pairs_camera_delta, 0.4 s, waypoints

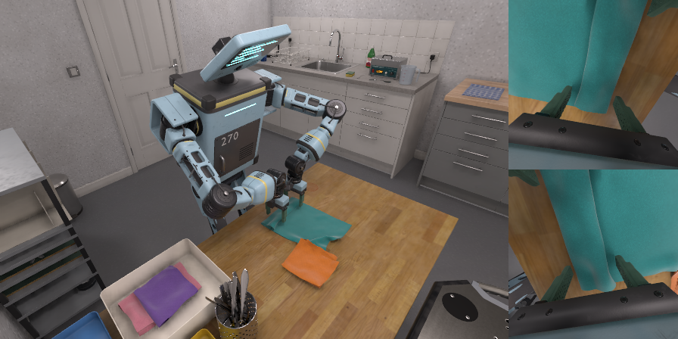R 100 210 1267, 6 84 54, 75 32 -58, 78. L 191 151 1353, 4 84 55, -75 -34 57, 77. Base. Camera 1651, -4 -84 -54

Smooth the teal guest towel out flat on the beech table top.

R: position x=-6 y=+14 z=+10 rotation rx=-2.0 ry=+1.3 rz=-1.9 grip=-10 | L: position x=-3 y=+11 z=+14 rotation rx=-2.1 ry=+1.4 rz=-1.8 grip=-10
